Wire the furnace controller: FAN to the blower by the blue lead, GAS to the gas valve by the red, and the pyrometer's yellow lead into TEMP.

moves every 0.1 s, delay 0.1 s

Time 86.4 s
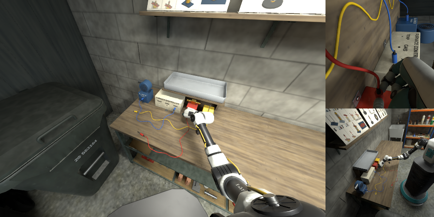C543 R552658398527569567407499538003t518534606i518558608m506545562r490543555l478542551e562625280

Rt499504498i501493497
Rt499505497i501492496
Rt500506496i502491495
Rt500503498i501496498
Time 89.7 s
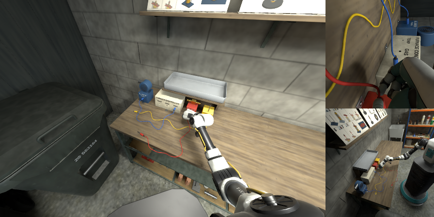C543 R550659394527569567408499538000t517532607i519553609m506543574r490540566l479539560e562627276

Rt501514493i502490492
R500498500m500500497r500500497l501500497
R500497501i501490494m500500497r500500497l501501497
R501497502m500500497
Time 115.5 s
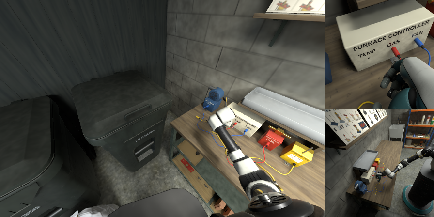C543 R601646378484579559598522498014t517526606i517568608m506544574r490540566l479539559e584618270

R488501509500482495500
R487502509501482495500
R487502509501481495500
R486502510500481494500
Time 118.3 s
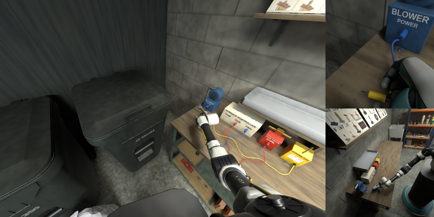C543 R575670403461585535567500574014t517526606i517568608m506544574r490540566l479539559e562620287

hold
Rt500505500i500495500
hold
Ri501495500
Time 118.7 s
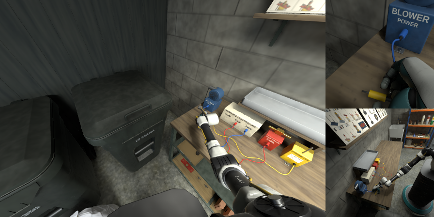C543 R575670403461585535567500574011t518528606i517565608m506544574r490540566l479539559e562620287

Ri501495500
Rt500501500i501495500
Rt500502500i500495500
Rt500503500i500495500
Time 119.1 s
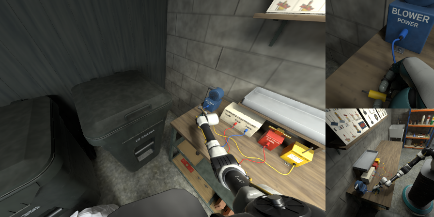C543 R575670403461585535567500574005t518531606i519559608m506544574r490540566l479539559e562620287

Rt499504500i500495500
Rt499500500i500499500
R500498498t500504498i501496498m500500499r500500499l500500499
R500493498t501509496i502492495m500500497r500500497l500500497
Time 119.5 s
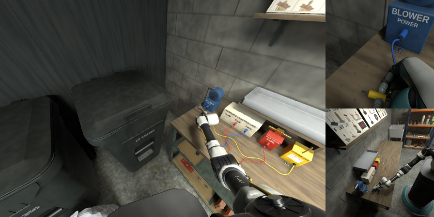C543 R575670403461585535567500574002t518533607i518557608m506544574r490540566l479539559e562620287

R500485498t501510496i502491495
R502476497501501500500t501506497i501494497m500500497r500500497l501501497
R504472495501503501500t500505498i500495498m500500497r500500497
R505473493500508504500m500500497r500500497l501501498
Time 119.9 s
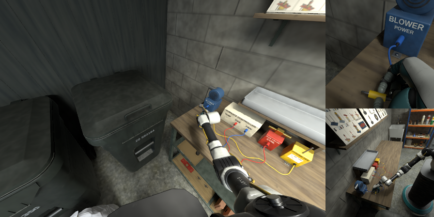C543 R575664402461585536568500573000t518535606i519556608m507544570r490540562l479540556e564620285

R506476491500513506500m500500497r500500497l500500498
R507480490500516507500i501494497m500500497r500500497l500500498
R508482490500517508500
R510485490500518508500m500500497r500501498l500501498
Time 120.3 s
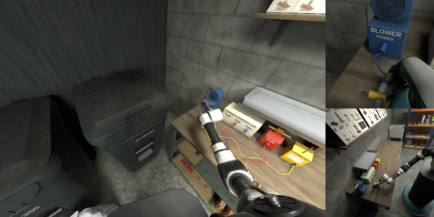C543 R578655399462582543580506559000t517534606i519556608m507544566r490540559l479540553e568621282

R511488489500518508500
R511490489500518508500m500501498
R510491490500518508500r499501499l500501499
R510493490500518508500
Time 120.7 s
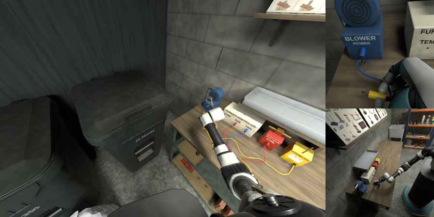C543 R583651395465577553592516537001t517534607i519556608m507544564r490541557l479541552e571622279

R511494490500517508500
R511495490500517508500m500500499r500501499
R511495490500518508500
R511496490500518507500
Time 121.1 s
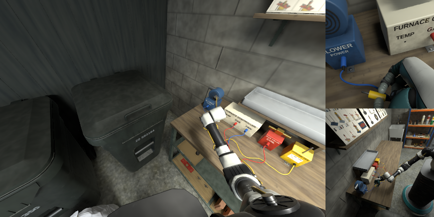C543 R588649391471573562595528513001t517534607i519556608m507545563r490542556l478542551e573622278

R511498490499518507500
R511498490499518508500
R511498491500518508500
R512499492500518508500
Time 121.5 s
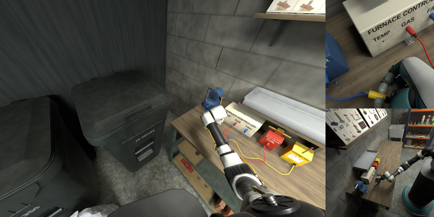C543 R594649387480571568592538488001t517534607i519556608m507545562r490542556l478542551e574621278

R512500493500518508500
R513500494500517508500
R513501493500517508500
R513501494500518508500
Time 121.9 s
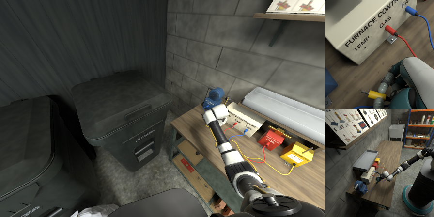C543 R599650385489569572581548466001t517534607i519556608m507545562r490542556l478542551e575620279

R513502495500518508500
R515503496500518507500
R516505496500518507500
R517505497500517508500
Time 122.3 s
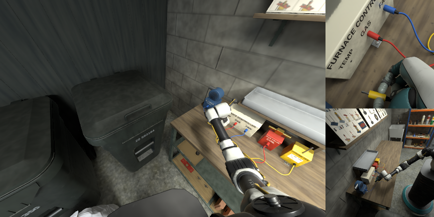C543 R606652383501568573563556447001t517534607i519556608m507545562r490542556l478542551e575617282

R518507499500516507500
R519509502500512505500
R519511505500507503500
R517510506t501506497i501494497r500501500
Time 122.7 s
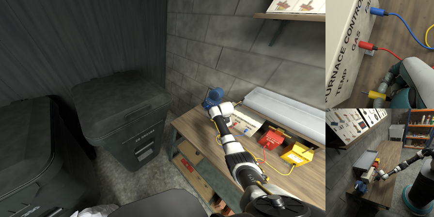C543 R614656383509568572546561436001t517534607i519556608m507545562r490542556l478542551e575614287

R513508506500501501500t501507496i501493496
R507504503t501508496i502492496
Rt501507497
R499498498500500499500t501505498i501494497
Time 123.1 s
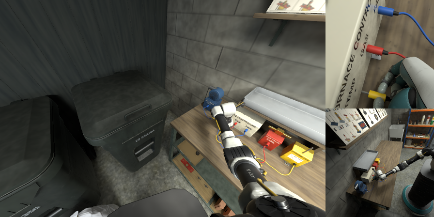C543 R619660385510568572544562435001t517535606i519556608m507545562r490543556l478542551e574610292

hold
hold
hold
R500496501499501501500
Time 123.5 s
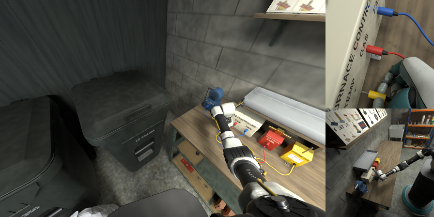C543 R619660385510568572545562435001t518534607i519555608m507545562r490543556l478542551e574611292

R501495502498502503500
R501494502498502503500
R502496501
R502497501
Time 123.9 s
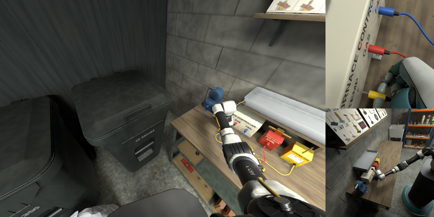C543 R619659386509570570541562433001t518534607i519555608m507545562r490543556l478542551e573608295

R502497501
R502497501
R503498501
R503498501
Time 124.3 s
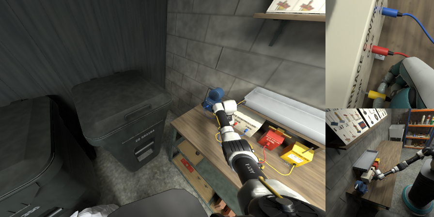C543 R621659387509570570541562433001t518534607i519555608m507545562r490543556l478542551e572606297

R503497502
hold
Rt501507497i502493496
Rt501508496i502492495
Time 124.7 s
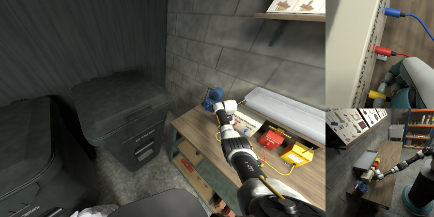C543 R622659388509571570541561433001t517534606i519556608m507545562r490543556l478542551e572605299

Rt501509496i502491495
Rt501510495i501490494
R501496500t502514492i502486491
R503496501t502515492
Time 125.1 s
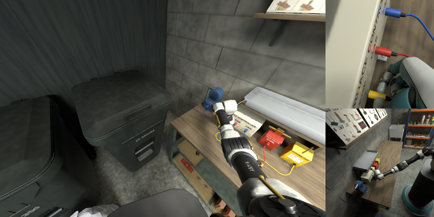C543 R622659388509571570541561433001t517535606i519556608m507545562r490543556l478542551e572604299

R504497502t502513493i503487492
R506497503t502515492i503486491
R507496504
R507496504
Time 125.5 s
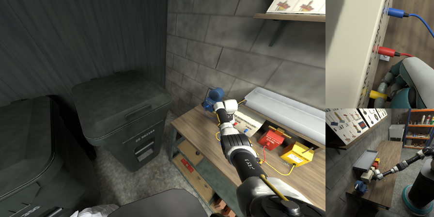C543 R623659390509571570541561433000t516535606i518556609m507545562r490543556l478542551e571602302

R507495504
R507495504
R507495504
hold
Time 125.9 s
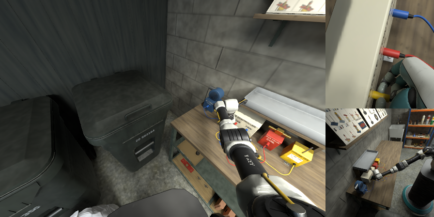C543 R625659391509571570541561432000t514536605i519556609m507545562r490543556l478542551e570598306

R503496501
R501496499
R499496498
R497496496
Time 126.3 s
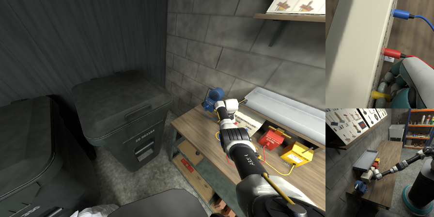C543 R625659391509571570541561433000t514536605i519556609m507545562r490543556l478542551e570597306

R496496495
hold
Rt503512493
Rt503514492i503485490
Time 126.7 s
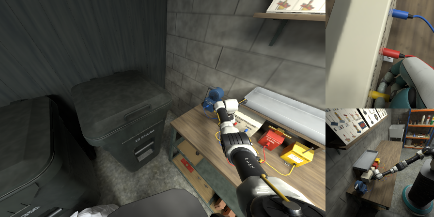C543 R624659390509571570541561433000t516536606i519556609m507545562r490543556l478542551e570601302

hold
Rt502511495i502488493
Rt501504498i501496498
Rt500499500i500501500
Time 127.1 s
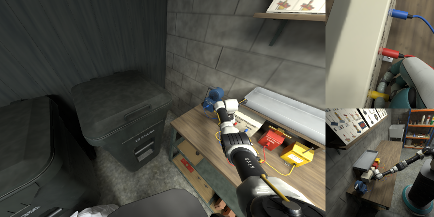C543 R624659390509571570541561433000t516536606i521557610m507545562r490543556l478542551e570601302

Rt500496499i498503499
R498498498t500494500i499505499
Rt499489500i498512498m500499505r500498503l501498502
Rt500494501i498509499m500499506r500497504l500499503
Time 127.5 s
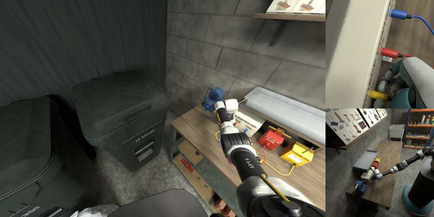C543 R624659390509571570541561433007t516531606i519561609m507545563r490543556l478542551e571601302

Rt501497500i499505499m500501507r500498506l500498506
R499496498m500500506l500499504
R497488496i500499500m500500505
R494479493r500500502l500500502
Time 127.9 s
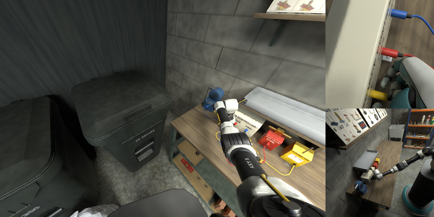C543 R624658390509571570541561433015t517526606i517568608m507544571r490540563l478540557e571601302

R490470489m500500502r500500502
R485464486r500500502
R480457483r500500502l501500501
R477453482
